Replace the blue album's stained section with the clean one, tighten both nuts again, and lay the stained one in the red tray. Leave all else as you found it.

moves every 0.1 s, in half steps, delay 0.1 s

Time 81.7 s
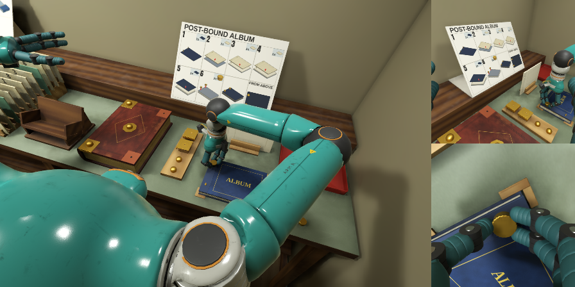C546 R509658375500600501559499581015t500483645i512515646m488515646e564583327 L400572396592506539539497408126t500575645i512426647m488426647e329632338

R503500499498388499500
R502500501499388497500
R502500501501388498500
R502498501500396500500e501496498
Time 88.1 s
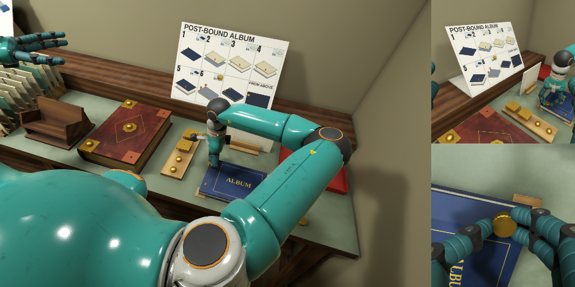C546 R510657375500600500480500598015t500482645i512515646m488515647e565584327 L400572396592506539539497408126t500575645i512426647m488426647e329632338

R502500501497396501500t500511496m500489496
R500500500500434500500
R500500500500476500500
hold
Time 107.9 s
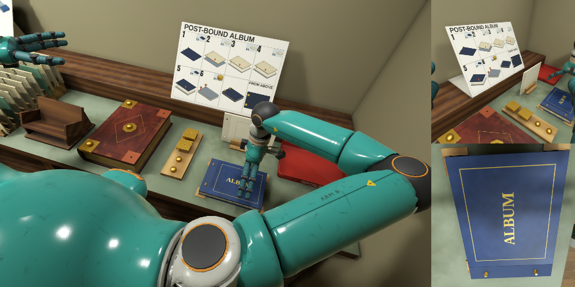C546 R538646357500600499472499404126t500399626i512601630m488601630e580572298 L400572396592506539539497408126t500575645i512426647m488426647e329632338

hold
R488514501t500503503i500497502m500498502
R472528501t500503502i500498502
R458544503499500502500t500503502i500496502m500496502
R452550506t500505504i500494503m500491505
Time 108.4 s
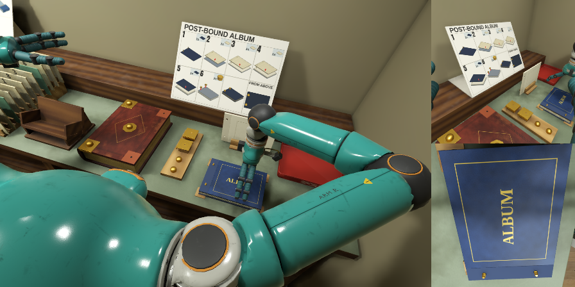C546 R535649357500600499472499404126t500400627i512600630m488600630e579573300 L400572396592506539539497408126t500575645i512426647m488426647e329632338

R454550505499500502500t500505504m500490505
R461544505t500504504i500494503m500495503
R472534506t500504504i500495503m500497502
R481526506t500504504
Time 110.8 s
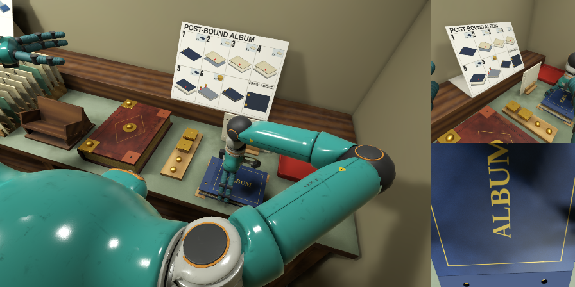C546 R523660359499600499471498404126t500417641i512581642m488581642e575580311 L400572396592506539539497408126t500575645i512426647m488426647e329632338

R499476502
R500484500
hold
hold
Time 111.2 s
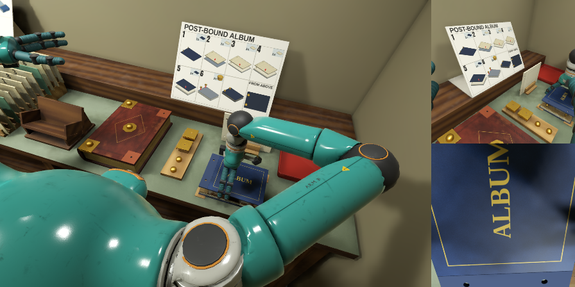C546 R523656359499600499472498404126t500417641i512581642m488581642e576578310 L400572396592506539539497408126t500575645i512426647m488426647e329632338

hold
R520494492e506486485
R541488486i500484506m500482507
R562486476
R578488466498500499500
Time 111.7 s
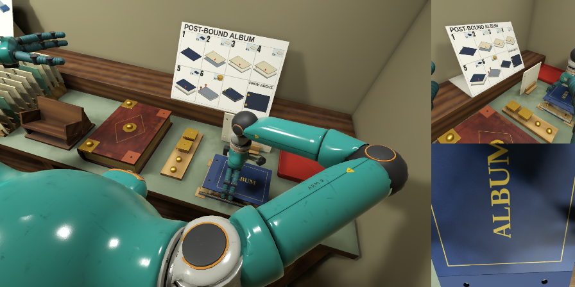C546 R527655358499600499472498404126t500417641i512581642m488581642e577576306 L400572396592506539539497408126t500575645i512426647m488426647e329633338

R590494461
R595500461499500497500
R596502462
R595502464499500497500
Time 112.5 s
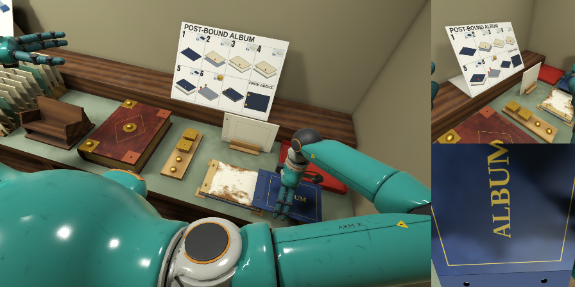C546 R567654342501600498472498404126t500417641i512581642m488581643e584572275 L400572396592506539539497408126t500575645i512426647m488426647e329633338

R554532479
R523544490
R505540498
R500526500501500498500t500516506i500489504m500487505
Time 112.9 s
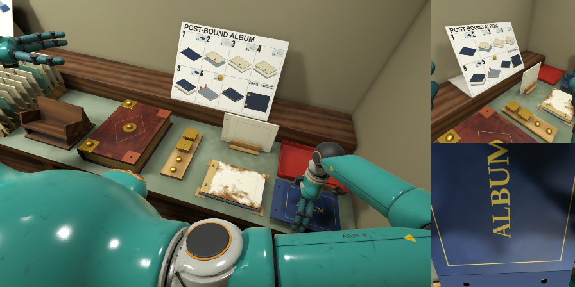C546 R579661337501600498472498404126t500417641i512581642m488581643e585573271 L400572396592506539539497408126t500575645i512426647m488426647e329633338

Rt500505503i500496502m500496502
R498502499t500499500i500501500m500501500
Rt500498499i500502499m500502499
Rt500498498i500503498m500503498
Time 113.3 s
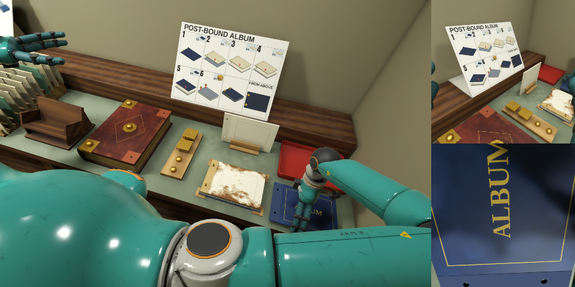C546 R579664337502600498472499404126t500416640i512582642m488582642e585574271 L400572396592506539539497408126t500575645i512426647m488426647e329632338

Rt500497497i500504497m500504497
Rt500495495i500506495m500506495
Rt500495497i500505496
Rt500497498
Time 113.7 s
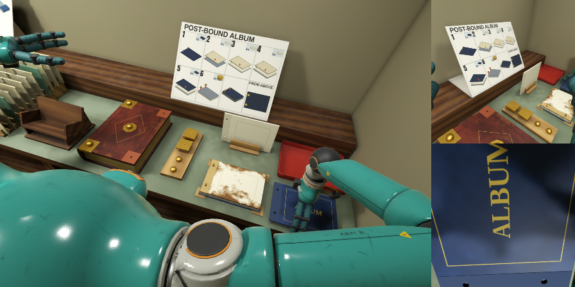C546 R579664337502600498472499404126t500412636i512586639m488586639e585574271 L400572396592506539539497408126t500575645i512426647m488426647e329632338

Rt500499500
hold
hold
R500480500
R499458502
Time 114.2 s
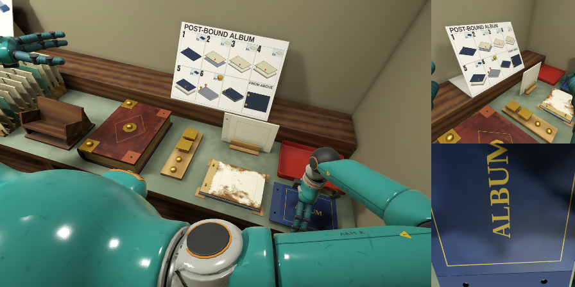C546 R579664337502600498472499404126t500410636i512589637m488589637e585574271 L400572396592506539539497408126t500575645i512426647m488426647e329632338

R498434504
R489424508
R460442520e494484511
R431468534
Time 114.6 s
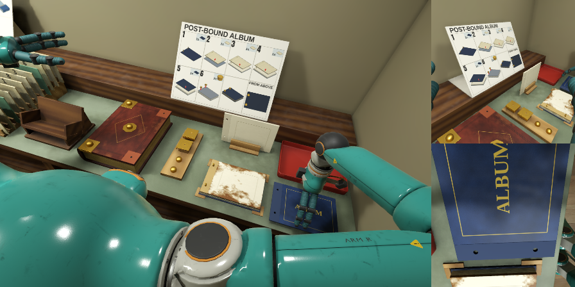C546 R575649339502600499472499404126t500410636i512589637m488589637e584570269 L400572395592506539539497408126t500575645i512426647m488426647e329633338

R416486544501500503500
R412496547
R412502544
R412500544502500501500
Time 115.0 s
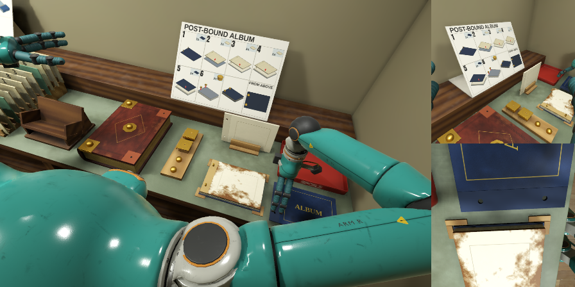C546 R556647349501600499472499404126t500410636i512589637m488589637e583571283 L400572396592506539539497408126t500575645i512426647m488426647e329633338

R415500541e488504570
R424500537501500503500e484500566
R442500528
R460500520
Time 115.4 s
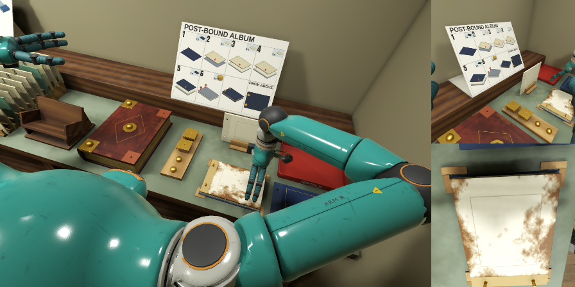C546 R541647356501600499472499404126t500410636i512589637m488589637e581572294 L400572396592506539539498408126t500575645i512426647m488426647e329632338

R479504509
hold
hold
hold
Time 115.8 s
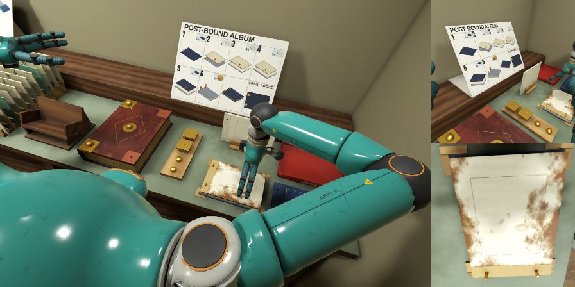C546 R537648358500600499472499404126t500410636i512589637m488589637e580572299 L400572396592506539539497408126t500575645i512426647m488426647e329632338

R488512501502502501500
R474528502
R461544502
R453550503
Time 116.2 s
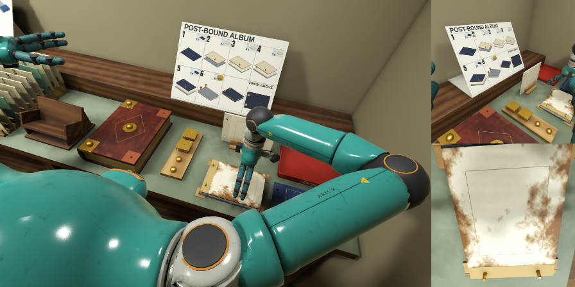C546 R533653358500600500471500404126t500410636i512589637m488589637e579575303 L400572396592506539539497408126t500575645i512426647m488426647e329632338

R455550504502500501500
R461542505
R472534506
R481524506
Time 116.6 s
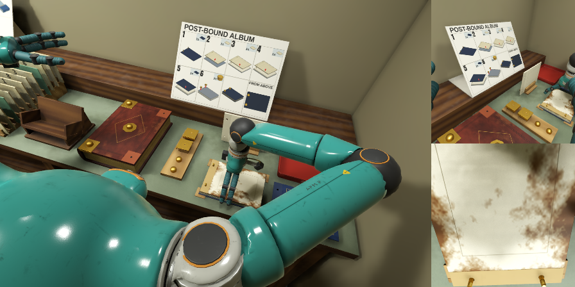C546 R524662359500600500471500404126t500410636i512589637m488589637e576581310 L400572396592506539539497408126t500575645i512426647m488426647e329632338

R490514502
hold
hold
Rt500504503i500498502m500498502
Rt500512508i500490507m500490507
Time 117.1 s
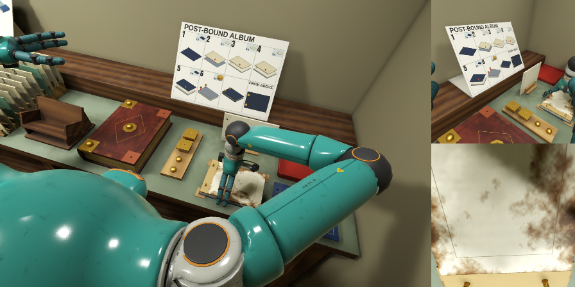C546 R523664359500600501471500404126t500410636i512589637m488589637e575582311 L400572396592506539539497408126t500575645i512426647m488426647e329632338

Rt500512508i500490507
Rt500512507i500489507m500489507
Rt500503501i500494503
Rt500504501i500498500m500498500
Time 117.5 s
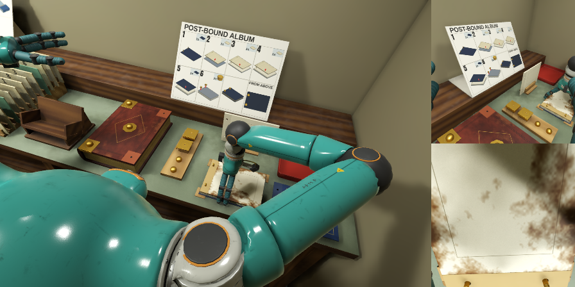C546 R523664360500600501471501404126t500419642i512580643m488581643e576582311 L400572396592506539539497408126t500575645i512426647m488426647e329632338

Rt500512504i500493502m500493502
Rt500521507i500487504m500487504
R500500500t500521507i500487505m500487505
Rt500521507i500486505m500486505
Rt500520507
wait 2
R500494500
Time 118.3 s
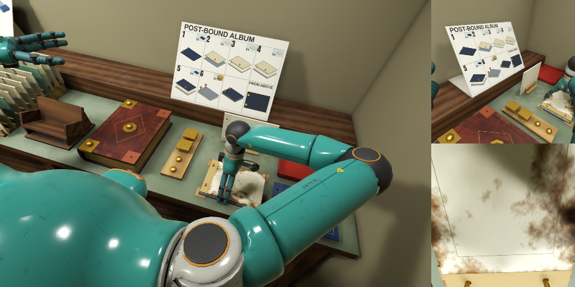C546 R523664360500600501471501404126t500421643i512579643m488579643e576582311 L400572396592506539539497408126t500575645i512426647m488426647e329632338

R502486501
R502480501
R500478500
R500478500
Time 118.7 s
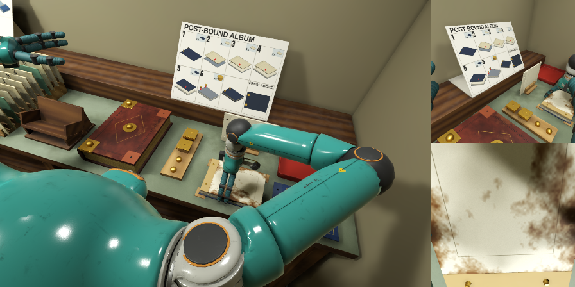C546 R523661360500600501471501404126t500421643i512579643m488579643e576581311 L400572396592506539539497408126t500575645i512426647m488426647e329632338

R500476500
R500484500
R500494500
hold
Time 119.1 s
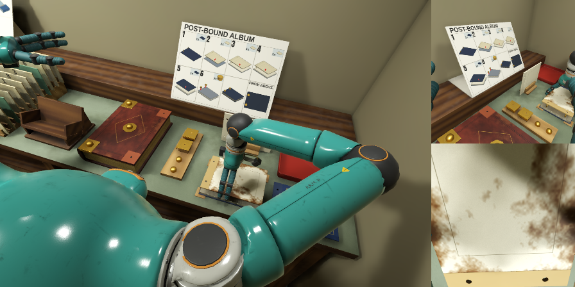C546 R523657360500600501471501404126t500421643i512579643m488579643e576579310 L400572396592506539539497408126t500575645i512426647m488426647e329632338

hold
R519490494e506486485 L519508503500504504500t500498501i500502501m500502501
R540482489 L542514506500508509500t500491503i500507502m500507502
R562480485 L566522507499512515500t500495500i500505500m500505500
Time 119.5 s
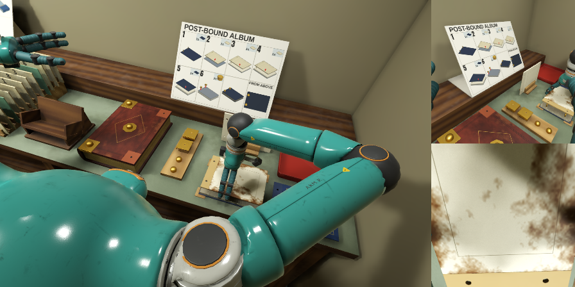C546 R525657359500600500471500404126t500421643i512579643m488579643e576578309 L402573396592508538538498408126t500575646i512426647m488426647e329632339

R582482482 L583528510500514518500
R595488482 L591532511501516521500t500500498i500502499m500502499
R599494484 L593532512500516522500t500495499i500506499m500506499
R600498485498500499500 L595532513500516522500t500492500i500504500m500504500
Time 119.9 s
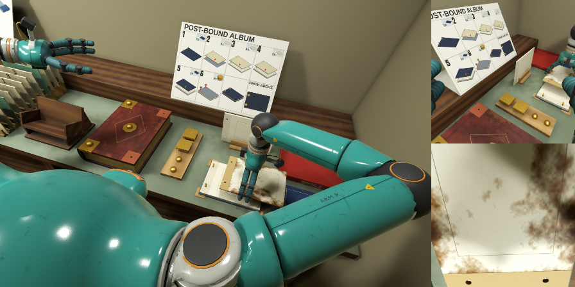C546 R544653355499600501471501404126t500421643i512579643m488579643e582574292 L421579398594522527527502404120t500569646i512432647m488432647e332623351

R602498486 L596534514500518522500t500493500i500507500m500507500
R601498487 L596534514500518522500t500492500
R600498494501500498500 L597532512500516522500t500493500i500508500m500508500
R597498508504500497500e501496485 L597532512500516522500t500493500i500510500m500510500
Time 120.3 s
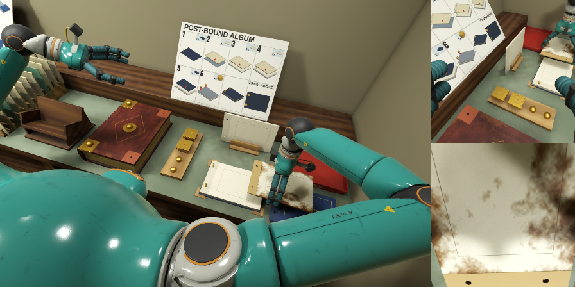C546 R563652353499600500471500404126t500421643i512579643m488579643e584574284 L439586401592536516515505401105t500561646i512439647m488439647e340617362

R593498528e499500506 L597534512500516522500t500494500i500507500m500507500
R584498551506500497500e498508530 L599534513500516522500t500494500
R570500568507500495500 L599534513500516522500t500494500i500507500m500507500
R560500579510500494500 L597534512500518522500t500494500i500510500m500510500
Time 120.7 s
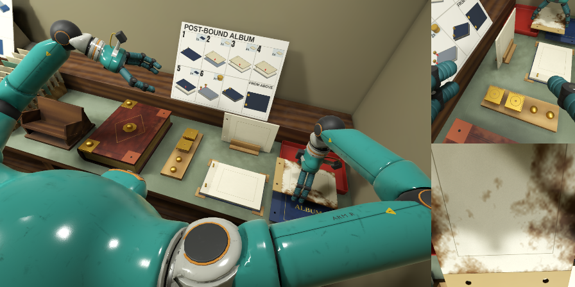C546 R583652359500600503471503404126t500421643i512579643m488579643e584574285 L460594404586551505502506400089t500553646i512447647m488447647e357611375

R553496584511500492500 L595530513502518522500t500493500i500511500m500511500
R549498580510502494500 L597532512501516521500t500493500i500504500m500504500
R543500574509502496500 L597534512500514522500t500493500i500507500m500507500
R533500558507500495500 L597534512501516523500t500494500i500505500m500505500
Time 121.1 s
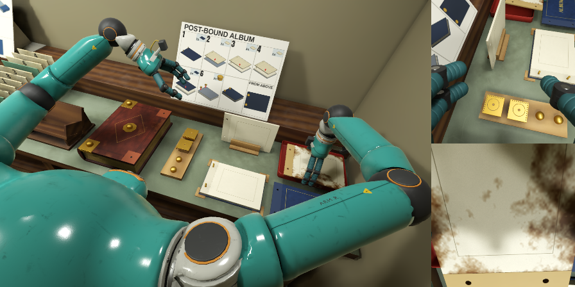C546 R595652376504599510471511405126t500421643i512579643m488579643e581579298 L481601406577564493487505401071t500545646i512457647m488457647e380605384

R522500541506500497500 L596534514501516521500t500494500i500509500m500509500
R511498522504500497500 L595540513501514519500i500505500m500505500
Rt500519506i500485505m500486505 L590546513501510516500t500495500i500505500m500505500
R499498502501500498500 L579552512502506510500t500495500i500505500m500505500
